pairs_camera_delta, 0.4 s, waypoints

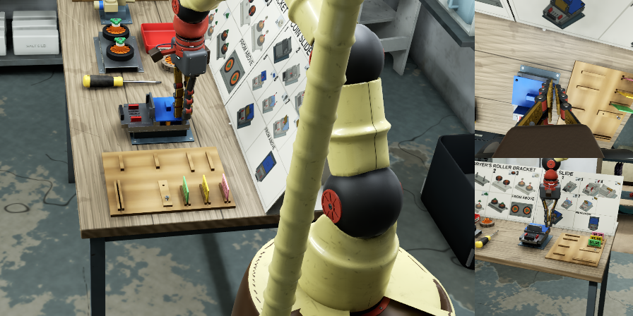R -124 -111 1860, -10 79 60, 46 57 -68, 5. Base. Camera 1113, 10 -80 -60

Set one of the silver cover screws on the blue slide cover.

position x=+0 y=+2 z=+1 rotation rx=-2.9 ry=+21.1 rz=+16.1 grip=+1
